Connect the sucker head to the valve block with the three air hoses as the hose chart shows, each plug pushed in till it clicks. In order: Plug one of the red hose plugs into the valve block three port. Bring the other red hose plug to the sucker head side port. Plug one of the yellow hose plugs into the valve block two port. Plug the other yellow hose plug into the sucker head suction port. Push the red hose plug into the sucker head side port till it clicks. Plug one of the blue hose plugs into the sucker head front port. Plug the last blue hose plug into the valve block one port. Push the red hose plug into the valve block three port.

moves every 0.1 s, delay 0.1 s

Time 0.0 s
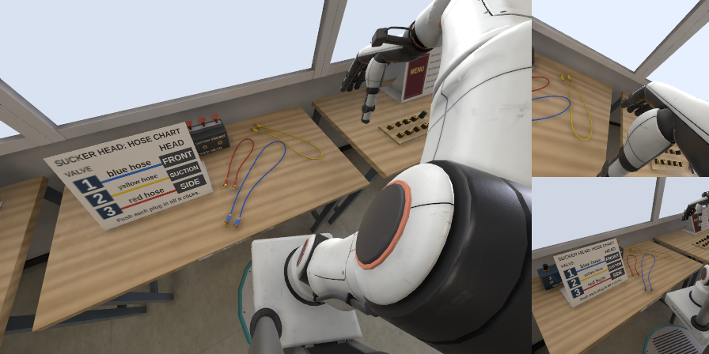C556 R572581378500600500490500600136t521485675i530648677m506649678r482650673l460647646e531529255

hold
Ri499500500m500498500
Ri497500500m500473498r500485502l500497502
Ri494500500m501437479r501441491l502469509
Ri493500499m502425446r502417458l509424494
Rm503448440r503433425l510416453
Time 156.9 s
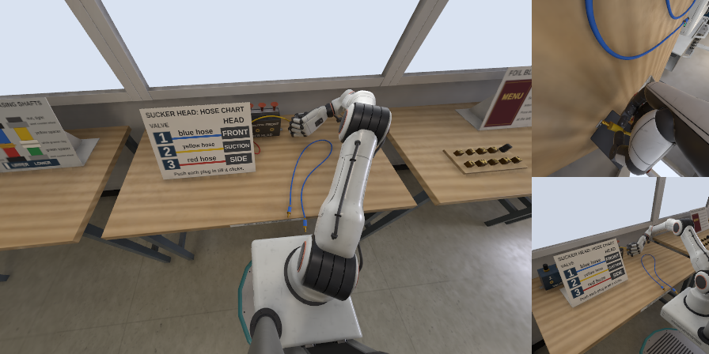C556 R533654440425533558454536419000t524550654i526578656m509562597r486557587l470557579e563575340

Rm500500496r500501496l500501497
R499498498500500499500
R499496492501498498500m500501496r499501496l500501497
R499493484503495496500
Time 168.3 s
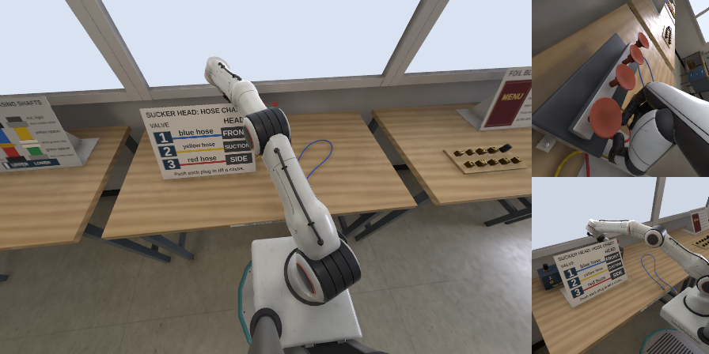C556 R477652416485595473599516501005t525547655i525587657m509561606r486557594l470556585e502576336

R491504496500500500500
R496501497
hold
R501499499
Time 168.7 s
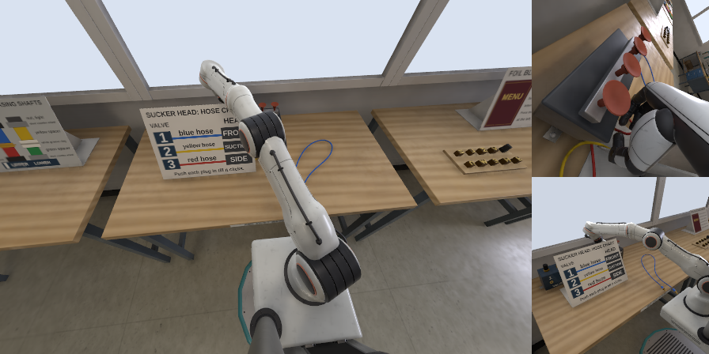C556 R473654415486595473599515501005t525547655i525587657m509561606r486557594l470556585e499579336

hold
R501500499501500500500
R501503500502500499500
R501505500503501497500
R502507500504501496500
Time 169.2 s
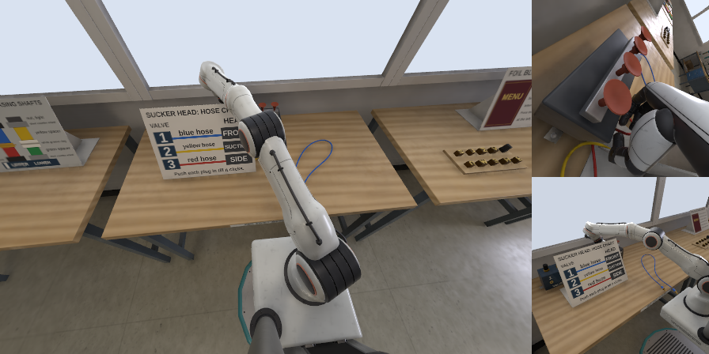C556 R473655416487596475599514501005t525547655i525587657m509561606r486557594l470556585e499578336

R501507500506501496500
R501505501507502497500
R501504501507502498500
R501503501505501499500
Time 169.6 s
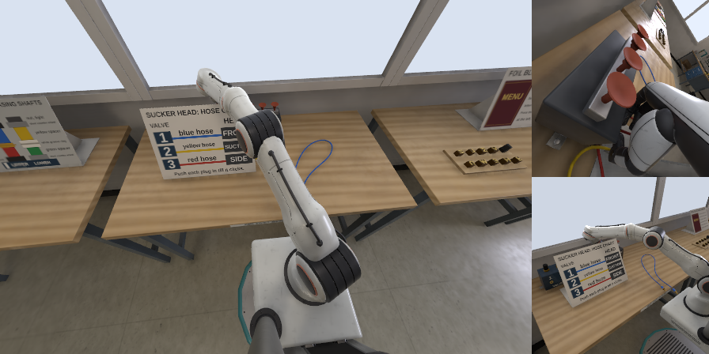C556 R474658417492598483600508500005t525547655i525587657m509561606r486557594l470556585e498576334

R500501500504500499500
hold
hold
hold
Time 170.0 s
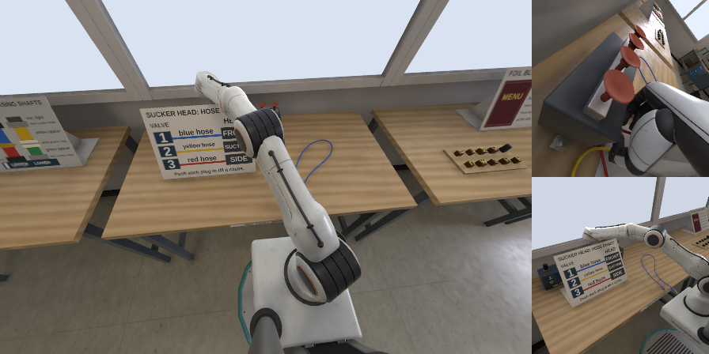C556 R474659417493599488600507500005t525547655i525587657m509561606r486557594l470556585e497574332

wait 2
Rt500505500i500495500
hold
Rt500505500i501495500
Rt500498499i501495500
Rt500499499i500499500
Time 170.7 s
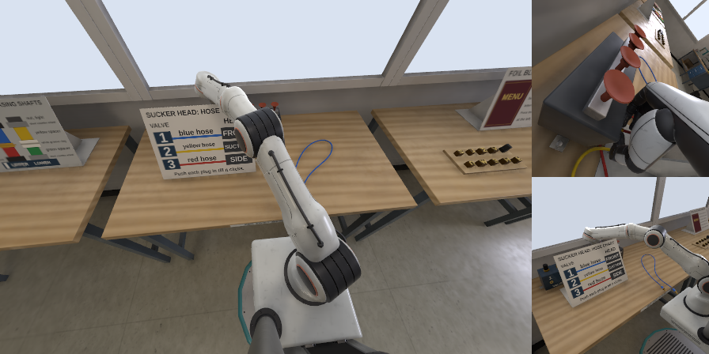C556 R474659417493599488600507500000t525551655i526582657m509561606r486557594l470556585e497574332

Rt501506497i501495497m500500498r500500498l500500499
Rt502514494i502490493m500499495r500500496l501500496
Rt502517492i503485491r500500496
Rm500500495r500500496l501501496
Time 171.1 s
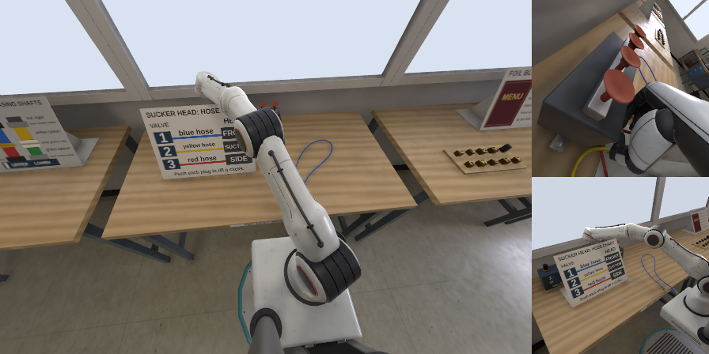C556 R474659417493599488600507500000t525552654i526580656m509561603r486557592l470556583e497574332

Rt502515493i502485492m500500495r500500496l501501496
Rm500500495r500501496
Rt503514494m500500496r500501496l500501497
R501499502m500500496r500501496l500501497
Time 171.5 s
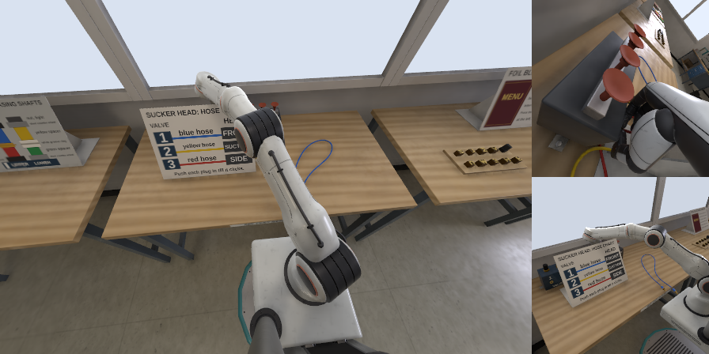C556 R474659417493599488600507500000t523554653i526579655m509561597r486558586l470557578e497574332

R501499504501500500500i503485492m500500496r499501496l500501497
R501499507
R501498509501500501500t504515493m500502498r499501497l500501498
R501498509502500501500
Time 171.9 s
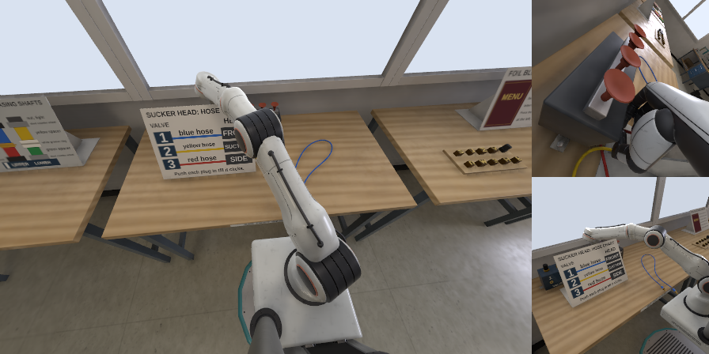C556 R473660418493599489600507500000t522554653i526579656m509561592r486559582l470558574e497575333

R500498511m500502498r500502498
R500498511
R501498510501499500500
hold
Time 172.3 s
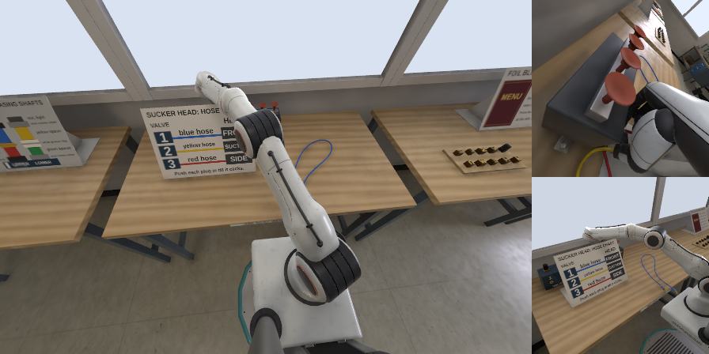C555 R473660420492599491600508499000t519555653i526581657m509563589r486560580l469559573e497575334

R501498507
hold
R502498504499499500500
R502498499498499499500
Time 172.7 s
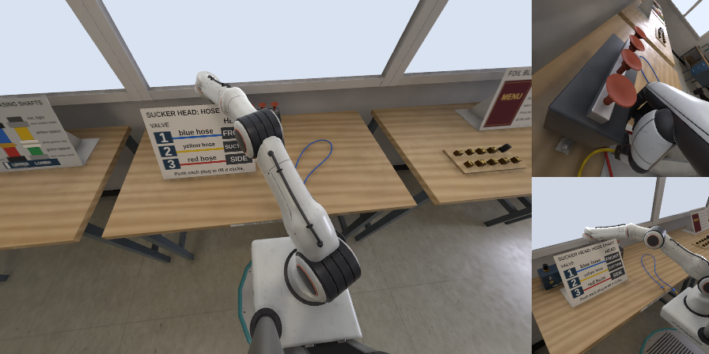C556 R473660420492599491600508499000t517555653i526581657m509563589r486560580l469559573e497575334

R503498496497499499500
R503498494
R503498494498500500500
hold
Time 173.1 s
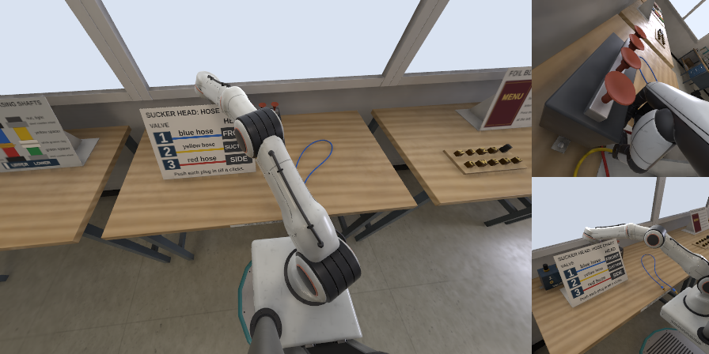C556 R474659417493599489600507500000t522555653i526578656m509563589r486560580l469559573e497574332

R501499499
Rt503511495i502489494m500501499r500501499l500501499
Rt502507498i501493497
Rt502506498
hold
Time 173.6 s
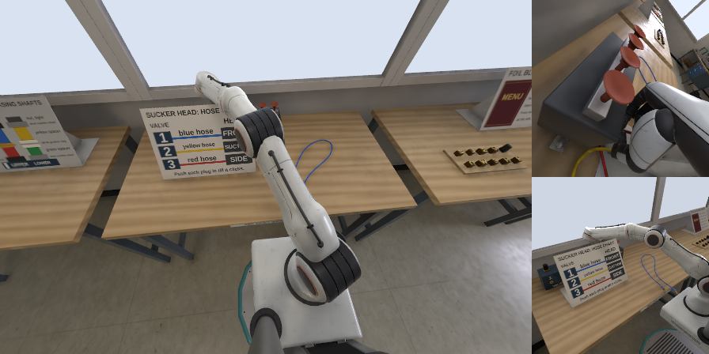C556 R474659417493599488600507500000t523554654i526578656m509564588r486561579l469560572e497574332

R502500498t503509496i502491496
Rt503511495i502489494m500500501
Rt502513494i502488493
R501500498t503514493i503487492
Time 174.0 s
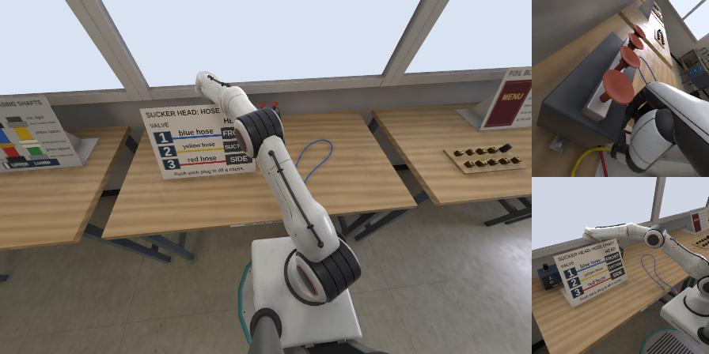C556 R474659417493599488600507500000t524554654i526577656m509564589r486561579l469560572e497574332

Rt503516493i503486492
Rt503516492i503485491r499500500l500499501
Rt502510495i501491494m500499504r500499502l501498503
Rt501499499i499502499m500497510r500498505l502496505
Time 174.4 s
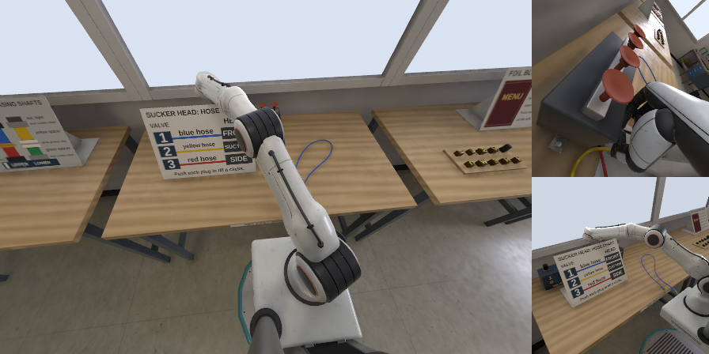C556 R474659417493599488600507500000t524555654i527577656m509564589r486561579l468559572e497574332

Rt500492501i498509500m499500511r500497511l501498507
Rt500491501i498510501m499499511r500498507l501499506
Rt500492502l500499503
Rt500497501m500500503r500500503l500500502
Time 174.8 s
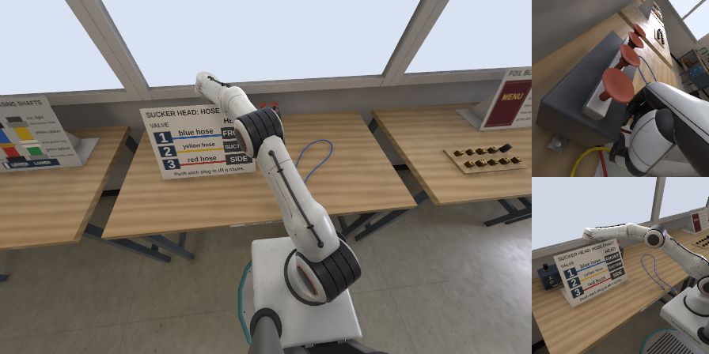C556 R474660417493599488600507499006t524547654i525587656m509562603r486557589l469556580e497574332

Rm500500501l500500502
Rt501501499r500500503l501500502
Ri500499500r500500503l501500502
Rt500501500l501500502
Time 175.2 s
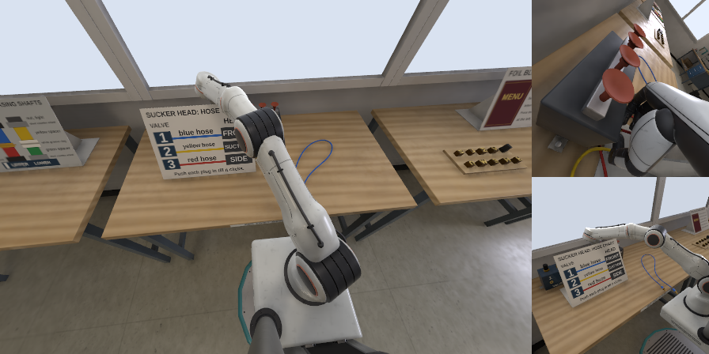C556 R474660417493599488600507499008t524545655i525588657m509562605r486557592l469556582e497574332

R501497499498500501500
R501496499496499501500
R501494498495499502500
R501491497493498503500
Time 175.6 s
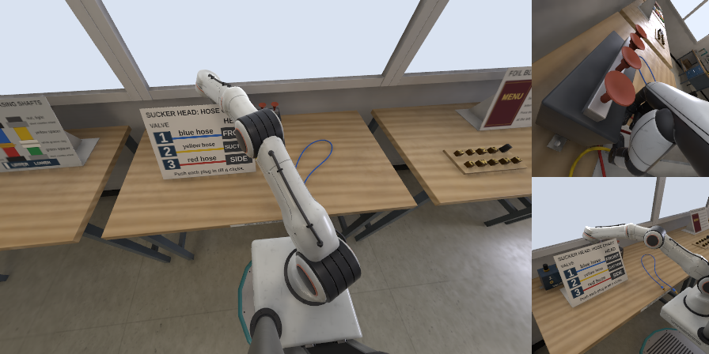C556 R474659417492598484600508500007t524546655i525588657m509562605r486557594l470556584e497575333

R504488499493498505500
R508487501493498507500
R515488502495499506500
R521490503498499505500
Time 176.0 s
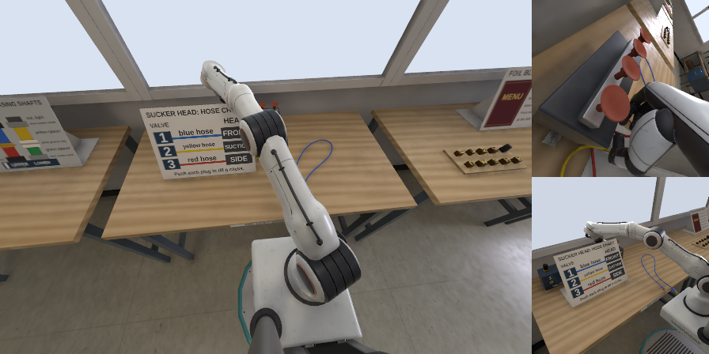C556 R476654416485595474599516501007t524546655i525587657m509562605r486557594l470556584e500577336

R522494502499500507500
R522496500500500510500
R519497499501501511500
R517496499502501512500
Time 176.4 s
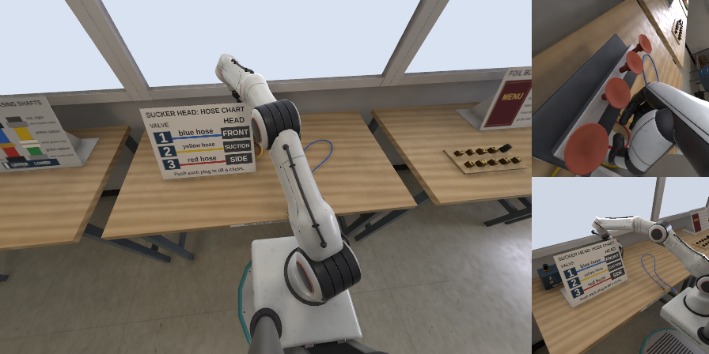C556 R484652417474593472596527502007t524546655i525587657m509562605r486557594l470556584e507570335

R517496498504501512500
R520496496506502512500
R524494491509502511500
R530493487512501511500
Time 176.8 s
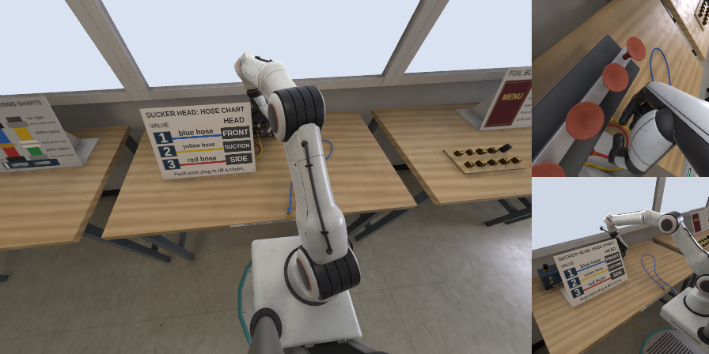C556 R490651416457588479590544502007t524546655i525587657m509562605r486557594l470556584e517558329

R535492479513498508500
R540493473513494504500
R538493472511489500500
R534495475508485497500
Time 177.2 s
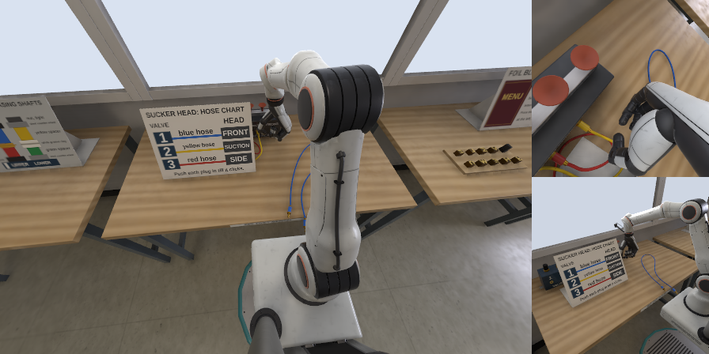C556 R505648408448585492583552517007t524546655i525587657m509562605r486557594l470556584e528540311

R528497480505483495500
R525498483503482494500
R523498484503482494500
R521498485503482494500
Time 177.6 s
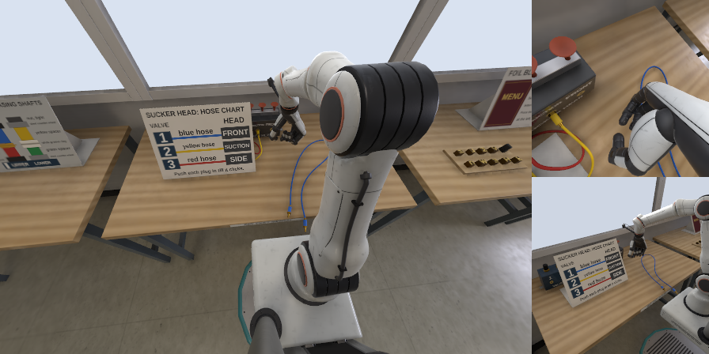C556 R517647400456589486578546542007t524546655i525587657m509562605r486557594l470556584e533534297

R519498485502482495500
R519498485503482496500
R519499484503483496500
R518499484504483497500
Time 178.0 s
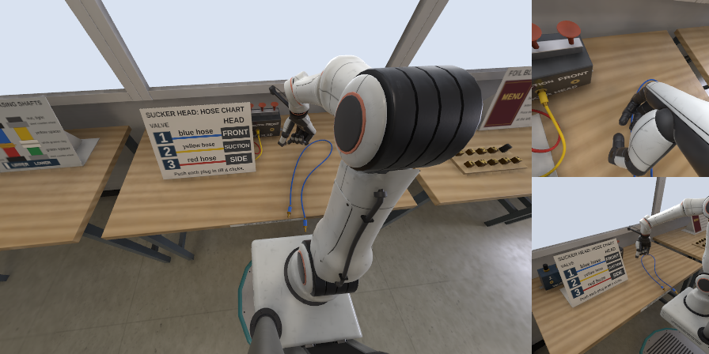C556 R526647393467592479566538564007t524546655i525587657m509562605r486557594l470556584e535531289

R517499484504482497500
R516499484504482498500
R516499484504483498500
R515499483504483498500
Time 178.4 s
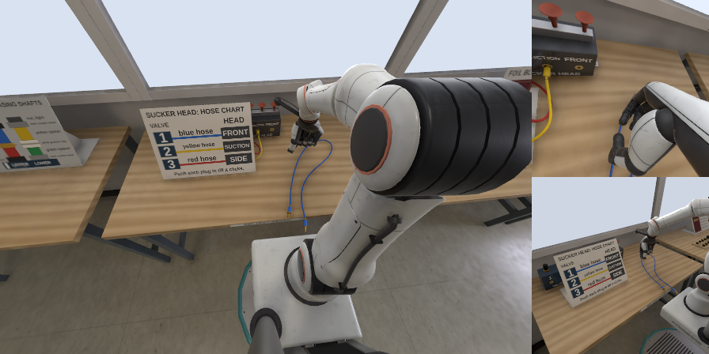C556 R534647386477594477547532582007t524546655i525587657m509562605r486557594l470556584e537529280

R514499483504482499500
R513500484504482500500
R513500484504482500500
R512500484504482500500
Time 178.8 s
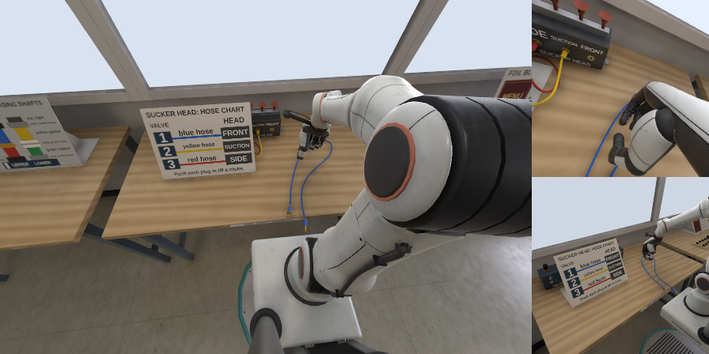C556 R540647380484596477523526594007t524546655i525587657m509562605r486557594l470556584e538528272

R511500485504482500500
R510501485503482500500
R509501485503482500500
R508501486503482500500
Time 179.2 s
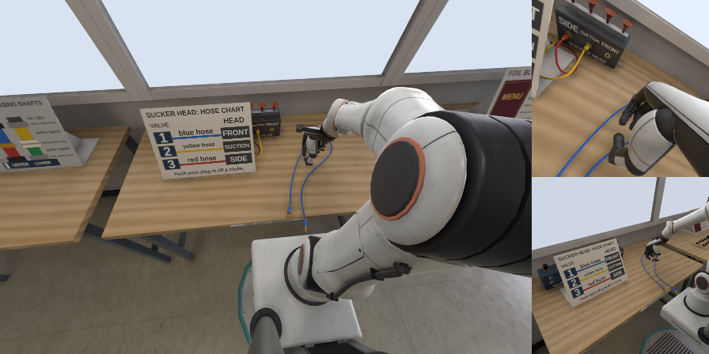C556 R545648373491597480497520598007t524546655i525587657m509562605r486557594l470556584e538528266

R508502486502481500500
R508502487502481501500
R508501488502482501500
R508502488501481501500
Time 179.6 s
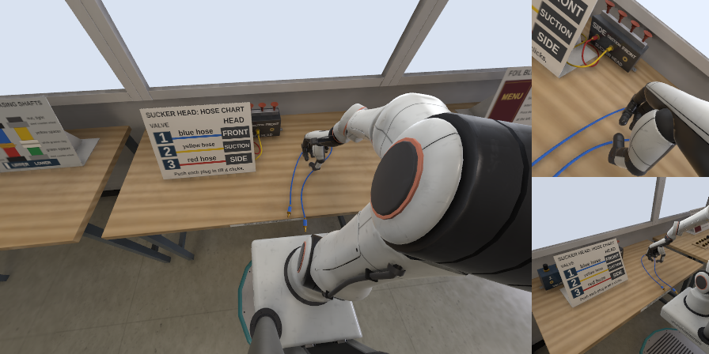C556 R548648368496598482470516594007t524546655i525587657m509562605r486557594l470556584e537528265

R507503489501481501500
R507503490501481501500
R506503490501482501500
R506503490500481501500
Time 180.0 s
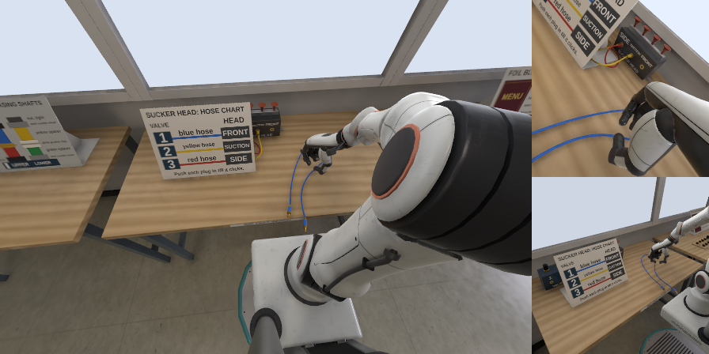C556 R551649363500599485444513582007t524546655i525587657m509562605r486557594l470556584e538528268

R506504491500481501500
R506503492500481502500
R506504491500482502500
R505504492500482501500
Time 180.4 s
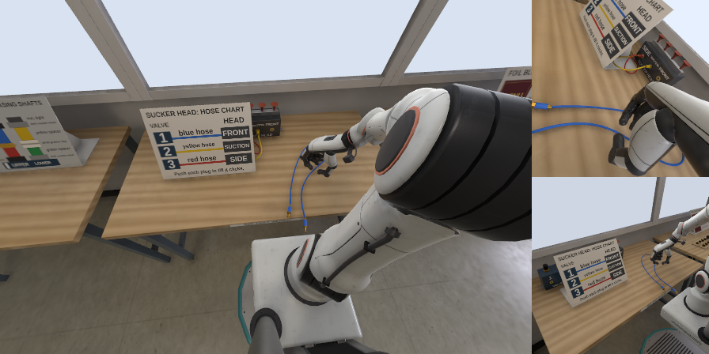C556 R554651359502599487423510563007t524546655i525587657m509562605r486557594l470556584e541528273

R505504492499481501500
R505504493499481501500
R505503494500484501500
R504503494500485501500
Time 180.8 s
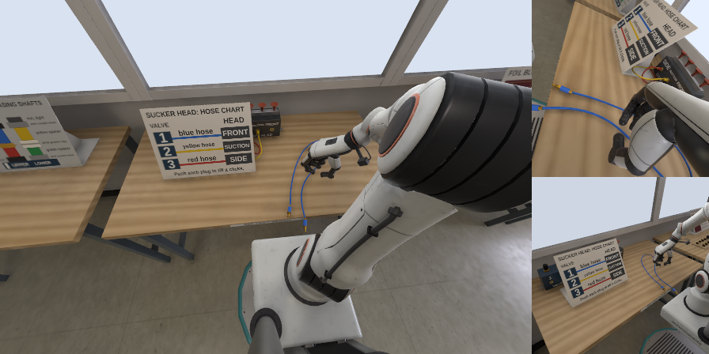C556 R556653356504599489408509539007t524546655i525587657m509562605r486557594l470556584e545529279

R503502495499488501500
R502502496499491501500
R501501498499495500500
R501501499499498500500
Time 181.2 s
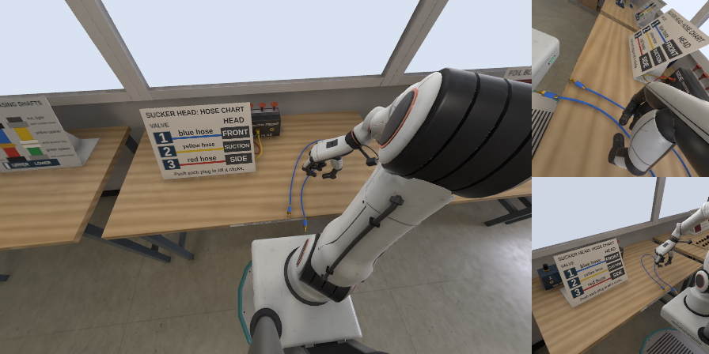C556 R557654355505599490403507524007t524546655i525587657m509562605r486557594l470556584e547530283

R500500499
hold
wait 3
R499500500
hold
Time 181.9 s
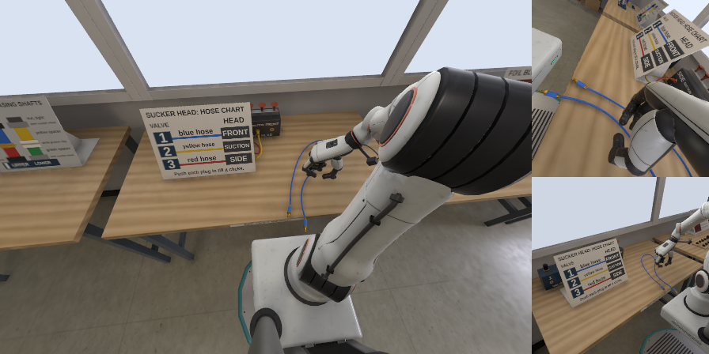C556 R557654355505599489403507523007t524546655i525587657m509562605r486557594l470556584e547530284

hold
hold
B497505500
R500499500 B490515500
B482529500
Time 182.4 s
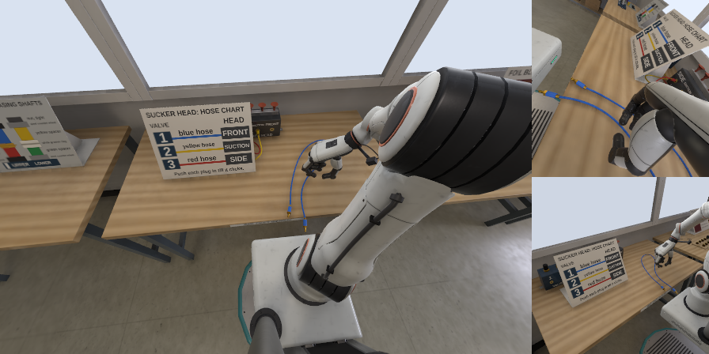C556 R557654354505599489403507523007t524546655i525587657m509562605r486557594l470556584e547530284

B476539500
B472545500
B471545501
B474541501
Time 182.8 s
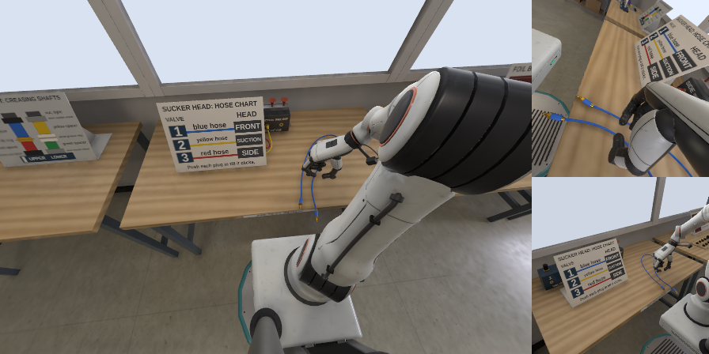C556 R557654355505599489403507523007t524546655i525587657m509562605r486557594l470556584e547530284

B479533500
B487521500
hold
hold
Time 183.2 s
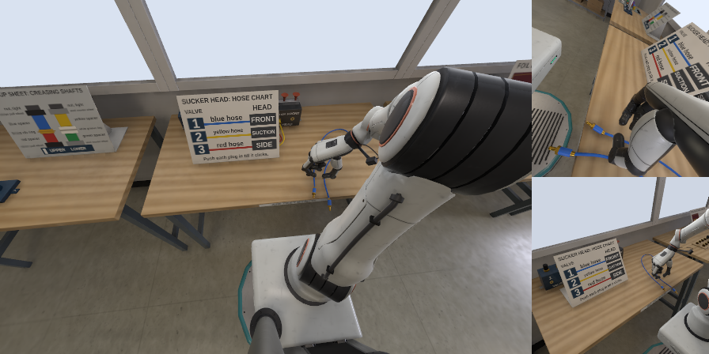C555 R558654355505599489403508523007t524546655i525587657m509562605r486557594l470556584e548530285

hold
hold
hold
R498504494500500501500t500496500i499504500
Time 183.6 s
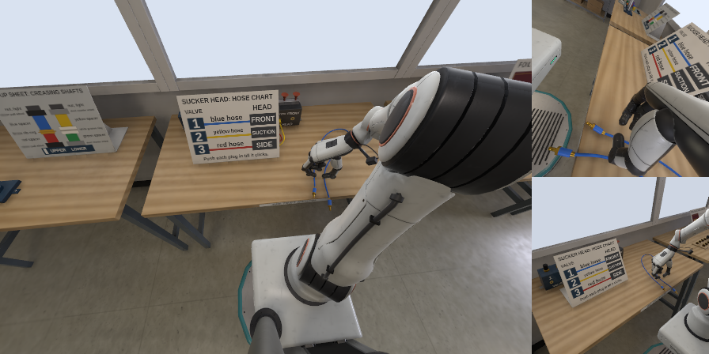C556 R557654355505599489403507523007t524546655i525587657m509562605r486557594l470556584e547530284

R497510488500500503500t500495500
R497516484500501505500
R497520485500501506500
R498521489500501504500
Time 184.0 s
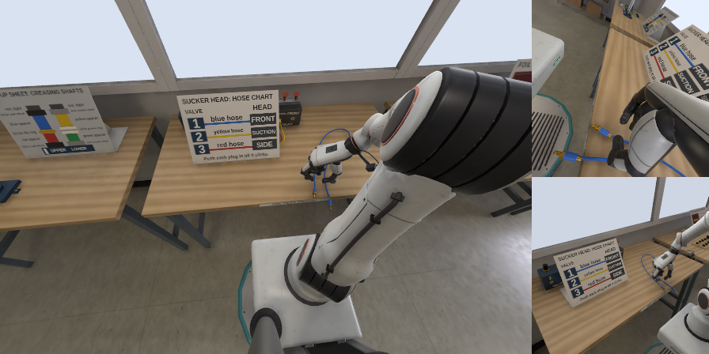C556 R556658351501599489403503523014t524541655i525591657m509562605r486557594l470556584e548530285

R498519494
R499514498
R500512499
R500509499
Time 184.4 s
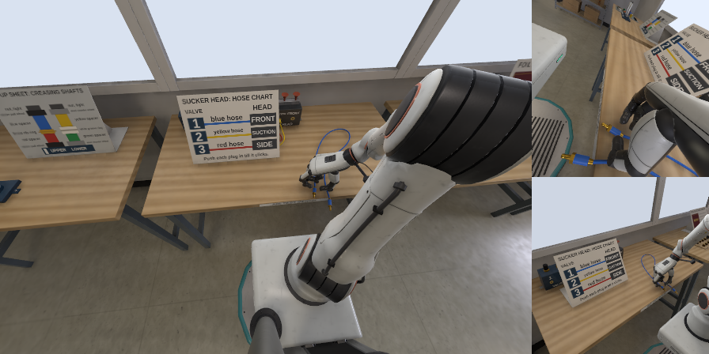C556 R555666348497599488403500524014t524541655i525591657m509562605r486557594l470556584e551532289

R500508499
R500506500
R500504500
R500503500i500501500
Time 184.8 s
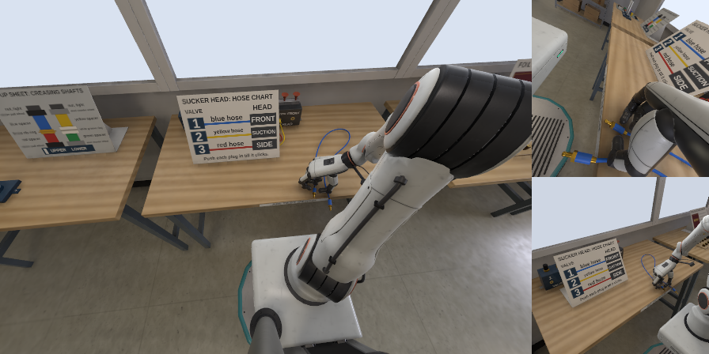C556 R555670348497599488403500524014t524541654i525591656m509562605r486557594l470556584e553533291

hold
hold
Ri499501501
Rt500503501i500498501
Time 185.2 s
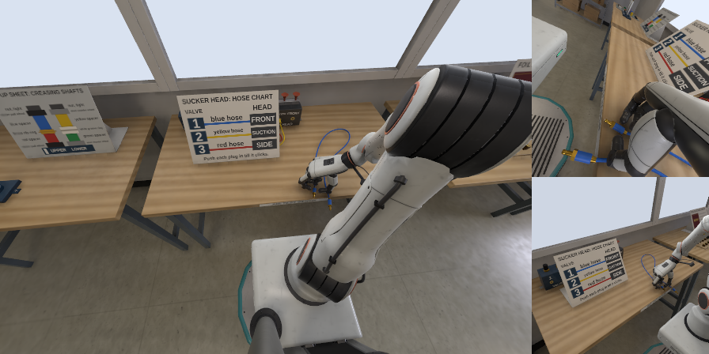C556 R555670348497599489403500524014t525541654i525591656m509562605r486557594l470556584e553533291

R500503500t500505501i500496501
R500504500
R500505499i500496501
Ri500496501
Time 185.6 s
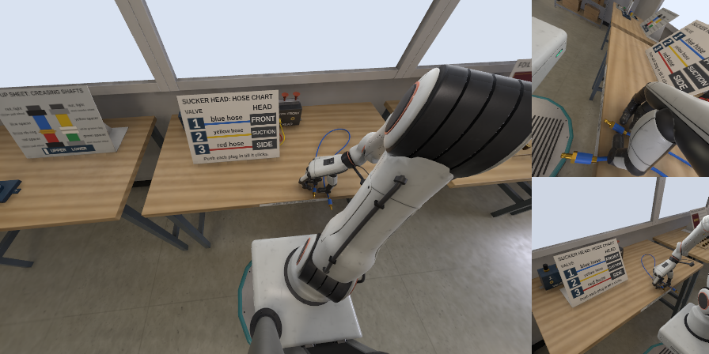C556 R555670348497599489403500524009t525545654i525589656m509562605r486557594l470556584e553533291

Rt499502501i500496501
Rt499502501i500496501
Rt499503501i500496501
R500504499i501496501
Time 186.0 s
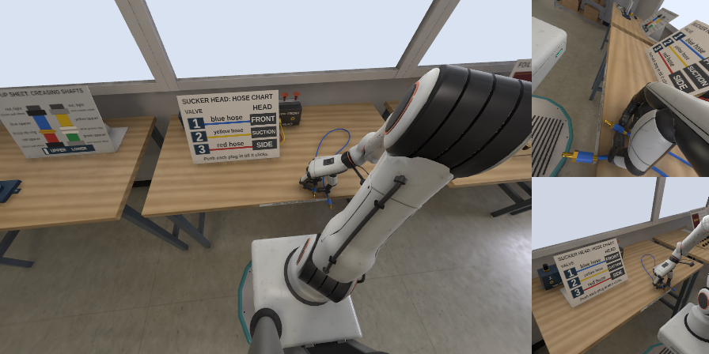C556 R555670348497599489403500525005t525546654i525585656m509562605r486557594l470556584e553533291

R500500499t500503501i501496501
R501497499t500503501i500496501
R500493499t500499500i499499500
R500489499t501507497i501492496m500500498r500500498l500500499
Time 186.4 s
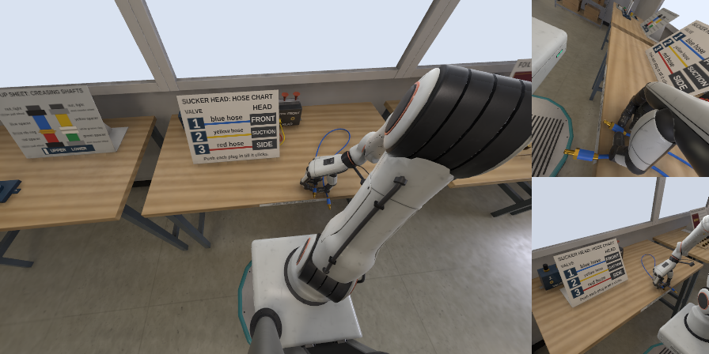C556 R555670348497599489403500524001t524549655i526581658m509562605r486557594l470556584e552533291

R500487499t502513493i503487492m500500495r500500496l500500496
R500485500t502518491i503483490r500500496l501501496
R500482500t502516492m500500495r500500496l501501496
R500482500t502516493m500500496r500500496l501501497
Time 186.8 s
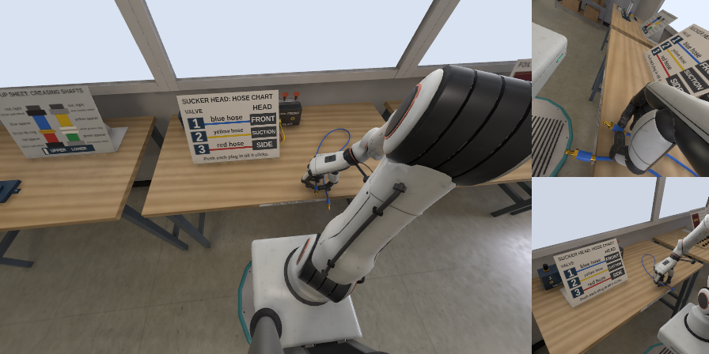C556 R555664348497599489403500524000t524551654i526579656m509562601r486557590l470556581e550531287

R500489500m500500496r500500496l501501497
Rm500500496r500501496l500501497
R500500499m500500496r500501496l500501497
R500500499500500501500m500500496r500501496l500501497
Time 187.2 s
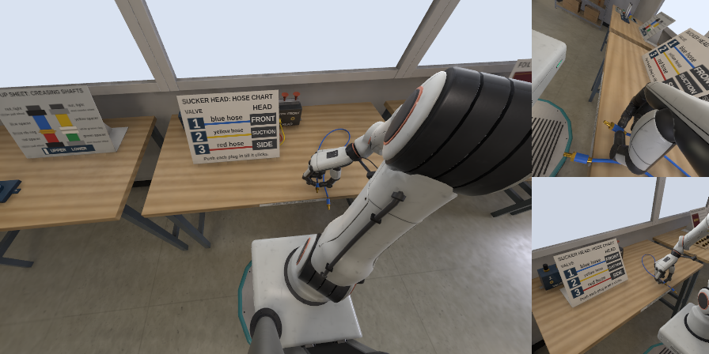C556 R555660348497599489403500524000t524551654i526578656m509562595r486558585l470558577e549530284

Rm500501496r499501496l500501497
hold
R499499500m500502498r499502498
R496497502500503499500
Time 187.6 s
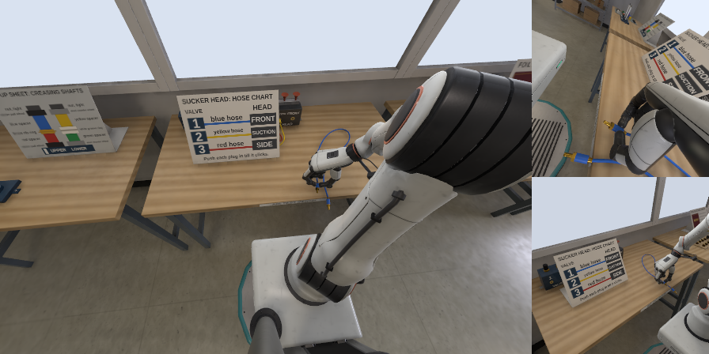C556 R555660348496599489403499524000t524551654i526578656m509563590r486559581l469559573e549530284

R494494505501507499500
R491492507501511498500
R488490509502514498500
R486489511502516497500
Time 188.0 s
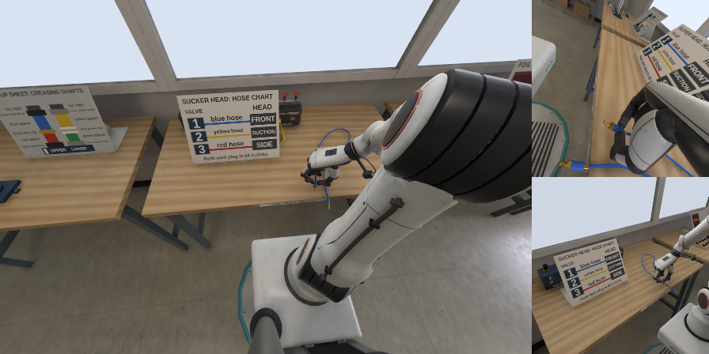C556 R553658350497599489406501534000t524551654i526578656m509564589r485560580l469559573e546530281

R485488512502517497500
R486489513502518498500
R487490513503519498500
R489492513502519498500
